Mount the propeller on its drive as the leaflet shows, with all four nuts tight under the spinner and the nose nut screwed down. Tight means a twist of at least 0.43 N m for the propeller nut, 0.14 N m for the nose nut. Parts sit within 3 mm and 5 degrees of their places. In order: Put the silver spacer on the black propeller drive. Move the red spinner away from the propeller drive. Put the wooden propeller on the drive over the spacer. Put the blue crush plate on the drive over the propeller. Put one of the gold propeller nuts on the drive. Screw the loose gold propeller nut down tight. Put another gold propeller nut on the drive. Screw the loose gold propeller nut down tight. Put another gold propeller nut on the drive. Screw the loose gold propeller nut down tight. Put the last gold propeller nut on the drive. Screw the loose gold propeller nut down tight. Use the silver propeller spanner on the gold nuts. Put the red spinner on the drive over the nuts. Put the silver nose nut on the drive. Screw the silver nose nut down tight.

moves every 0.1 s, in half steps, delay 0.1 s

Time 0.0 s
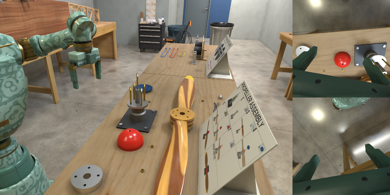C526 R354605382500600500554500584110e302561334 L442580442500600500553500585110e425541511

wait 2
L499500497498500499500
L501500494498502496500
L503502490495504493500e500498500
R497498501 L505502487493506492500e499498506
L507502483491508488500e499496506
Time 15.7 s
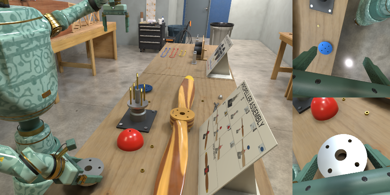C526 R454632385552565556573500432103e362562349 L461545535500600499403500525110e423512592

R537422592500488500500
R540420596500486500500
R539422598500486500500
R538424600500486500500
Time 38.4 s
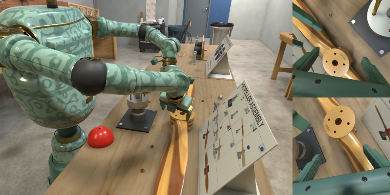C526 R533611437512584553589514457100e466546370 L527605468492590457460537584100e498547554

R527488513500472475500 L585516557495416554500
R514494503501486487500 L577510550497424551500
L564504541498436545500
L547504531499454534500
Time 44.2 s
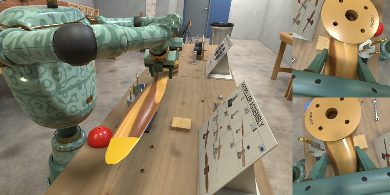C526 R516575450514582556597501475063e462525364 L526576487486582445403500524063e488540572

L499494502499500502500
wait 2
R487496499 L485494506
R471496502 L470494508
R448496507 L446494513
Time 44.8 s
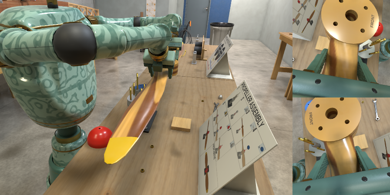C526 R515575450514582556597501475063e461525364 L525576487487582444403501524063e487540573

R429496513499498497500 L427494516
R411496516 L408494521
R402494518 L398494523501500503500
R409498520 L404496519
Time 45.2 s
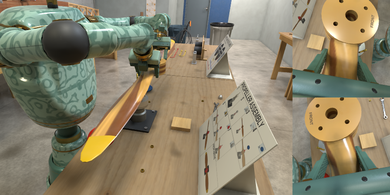C526 R500575453514581556597500475063e458523360 L510575490488582444403501524063e480540581

R427504516e491482495 L424502517
R450514511e497490498 L450512511
R469524506499498497500e500500500 L468522507
R485538503 L482536504
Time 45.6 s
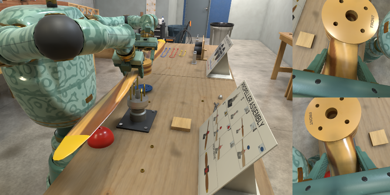C526 R487578456514581556597501475063e456520358 L496578493488582444403501523063e471539588

R490548501 L490546501
R496550500498498496500 L495550502
R497546501 L496548502
R499534502 L496536502
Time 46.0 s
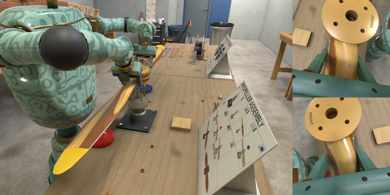C526 R485588456514581557597501475063e457525358 L495588494488582444403501523063e469542589

R500522500 L499522502
L497508501
R498500499
hold
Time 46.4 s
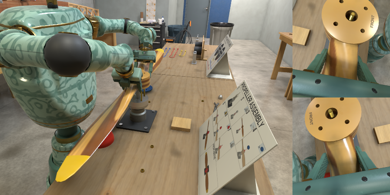C526 R485593457514581556597500475063e458529358 L495593494488582444403501523063e469544589

hold
L497496501
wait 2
R498498499 L497498501
R498502499 L497502501
R499506497 L497506501
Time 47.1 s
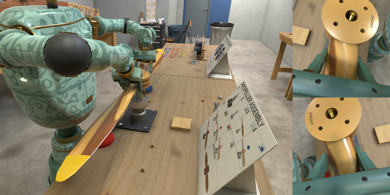C526 R485593457514581556597500475063e458529358 L495593494488582444403501523063e469544589

R499506497 L497506501
R498506499 L499506502
R501504498 L499504502
R501500498496496495500 L497500501
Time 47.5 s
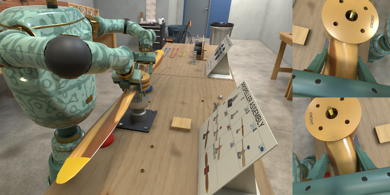C526 R485595457514581557597500475063e459530359 L495595494488582444403501524063e469544589

L497498501
R499498497
R499498497498498495500
hold
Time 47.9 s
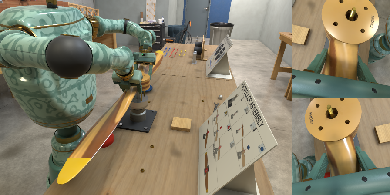C526 R485596457514582556597500476063e459530359 L495596494488582444403502523063e469544589

hold
R501502498 L497502501
R501512498 L497510501
R501526498 L497524501
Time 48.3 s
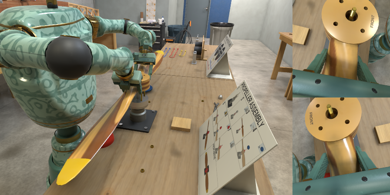C526 R485597457514581556597500476063e459532359 L495597494488582444403502523063e469545589

R501534498 L497534501
R501540498 L497540501
R501540498e505522507 L497542501
R501536498e505518507 L497538501
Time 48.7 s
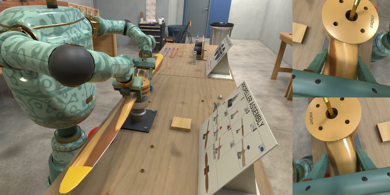C526 R485603457514581556597500476063e459536359 L495604494488582444403502523063e469547589

R501528498e505512507 L497528501
R501518498e502510504 L497516501
R501508498e501506503 L497506501
R501504498e501504503 L497502501
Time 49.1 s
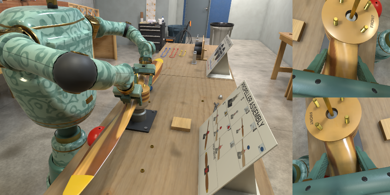C526 R485610457514581557597500476063e460540360 L495610494488582444403502523063e469549588

Re501504503
hold
hold
R501508498499500497540 L497504498502500501540
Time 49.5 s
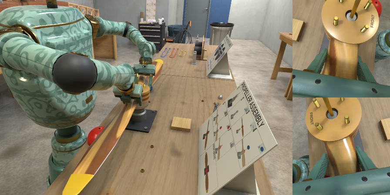C526 R485610457513581557597501476063e460540360 L495611494487582444403501523063e470549588

R501508498499500497540 L497504498502500501540
R500506500498502496540 L497502498502502501540
R500500500498500496511 L500498500500502500511
R498498499499500497500 L500498500500500500500
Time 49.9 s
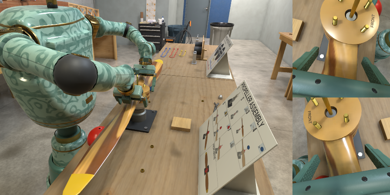C526 R486611457514582556597500476110e460541361 L495611494487582444403500524110e470549587

hold
hold
R498498499 L499496502
R499492497 L499494502
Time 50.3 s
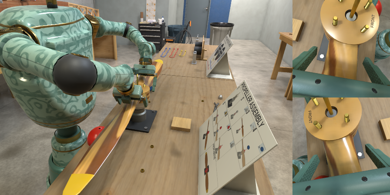C526 R486611457514582556597499476110e460541360 L495611494487582444403500523110e470549587

R498478495e497480494 L500482504
R496460491e494464490 L501466507
R495434488 L502444513
R494412485 L505428516
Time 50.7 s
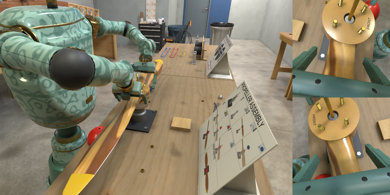C526 R485605455515582556597499476110e459537359 L495606495487582444403501523110e469548588

R493396487 L503420515
R494386490 L501424514
R497386494 L500440509
R499396497 L500460504
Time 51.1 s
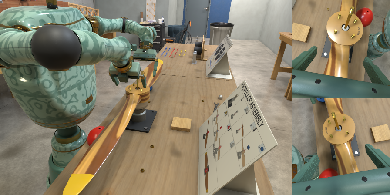C526 R484583453515582556597499476110e455525355 L496591498487582444403501523110e466543591

R502422501 L500480500
R502450501 L501492498
R502476501e497482505
R500492500
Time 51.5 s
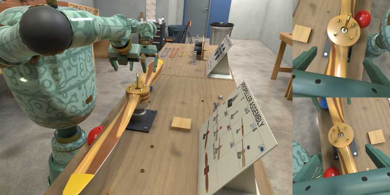C526 R485569453514582556597499476110e451516354 L496587499487582444403500523110e466542591

hold
R497500501
hold
B499502500
B497507500
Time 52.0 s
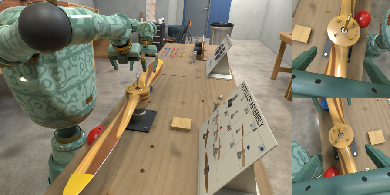C526 R484569453514582556597499476110e451515354 L496587499487582444403500523110e466541591

B494512500
B491517500
B489521500
B487526499
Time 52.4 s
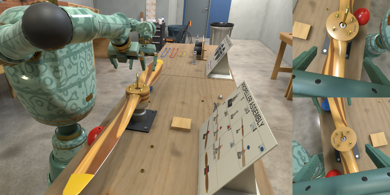C526 R483569459514581556597499476110e450515359 L495587505487582444403500523110e465541596

B485530499
B482534500
B481537500
B480539500
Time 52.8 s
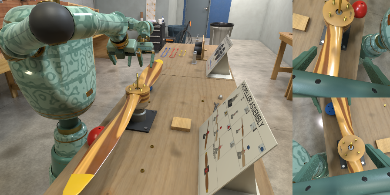C526 R479569475514582556597499476110e446515377 L491587521487582444403500524110e461541613

B479541499
B478542499
B478543499
B478543500
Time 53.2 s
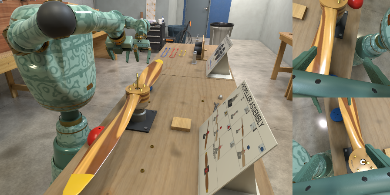C526 R476569491515582556597499476110e443515391 L487587537487582444403500524110e458541627

B478543500
B479541500
B480539500
B481537499
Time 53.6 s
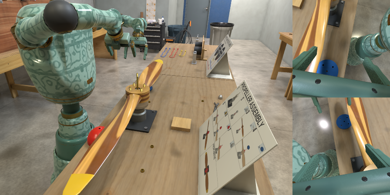C526 R471569511515582556597499476110e438515410 L483587556487582444403500524110e454541647

B482534499
B484531500
B486527500
B489522500
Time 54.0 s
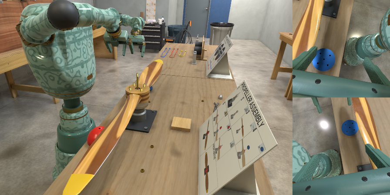C526 R468569526515582556597499476110e435515426 L479587571487582444403501524110e450541662

B491517500
B493513500
B496508500
hold
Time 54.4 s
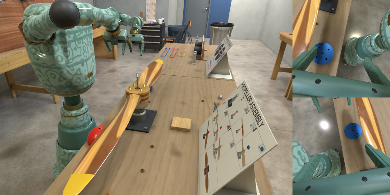C526 R466569533515582556597499476110e433515434 L478587579487582444403500524110e448541671

hold
hold
hold
hold
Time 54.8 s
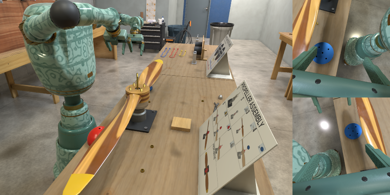C526 R466569533515582556597499476110e433515435 L478587579487582444403500524110e448541672

R500508504501510507500 L501504503502490505500
R502518505501520514500 L501512503507480513500
R503530511501538526500 L502522505512464523500
R503540515501552535500 L501530510516448532500
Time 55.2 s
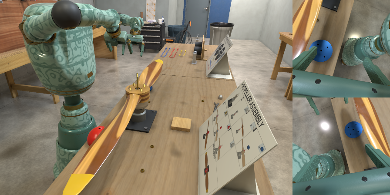C526 R466571534514582555594506466110e434516436 L478588579487583446401494514110e448542672

R503552520500568544500 L502538513520432539500
R502560524500578548500 L504542514522420542500
R505564528501586551500 L504544514524414543500
R506564526500588548500 L503544515522412542500
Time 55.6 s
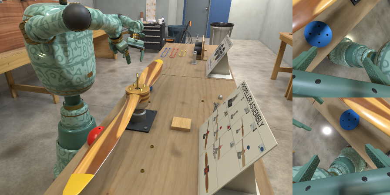C526 R467585539513587547552535422110e442520445 L479598582489587453418466455110e449544671

R508562527499588546500e535532547 L503544515521412540500
R506562526499590546500e532534548 L503544515521410540500
R505562528499590543500 L501544514521410537500
R506562526498590540500 L501544514522410535500
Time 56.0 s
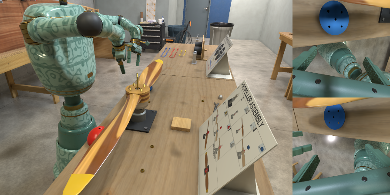C526 R469596544511591540492541409110e448525452 L479606585491591459464459416110e450546670

R505566528499592538500 L500546516520408534500
R506564526498594536500 L502544517519408531500e506508494
R504564525497594533500 L503544515518408529500
R504564525497596533500 L503544515518406529500
